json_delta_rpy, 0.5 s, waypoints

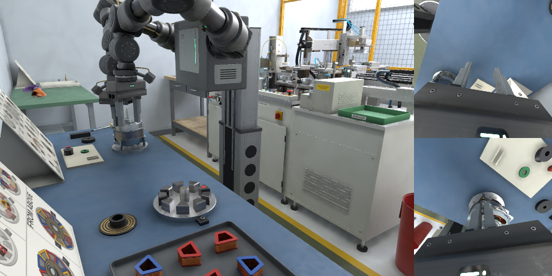R 447 72 121, 0 0 -100, 78 -62 0, 8. L 440 270 174, 1 0 -100, 89 46 1, 50. Base. Camera 596 1175 390, -40 -87 -30, -91 42 -1

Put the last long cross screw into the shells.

{"right": {"position": {"x": -0.1, "y": -0.5, "z": -22.8}, "grip": 0.00}, "left": {"position": {"x": 0.0, "y": -0.2, "z": 0.0}}, "base": {"forward": 0.1, "left": 0.0, "turn_left": 0.0}}
